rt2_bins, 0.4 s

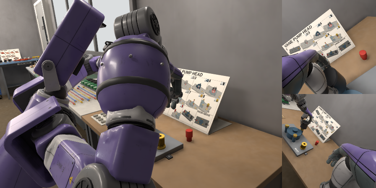R 332 -300 322, 0 0 -100, 91 42 0, 52, tips 15 13 124, 23 80 125, 6 81 125, -10 40 66. L 537 113 174, 0 0 -100, -100 -8 0, 49, tips 15 -13 124, 24 -77 125, 6 -77 125, -10 -43 56. Base. Camera 56 -718 517, 43 85 -30, 88 -47 -7

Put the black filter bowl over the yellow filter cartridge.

0 128 128 128 128 128 128 115 128 128 128 128 128 128 128 128 128 128 128 128 99 57 125 129 127 120 162 128 128 128 128 128 128 128 128 128 128 128 128 128 128 128
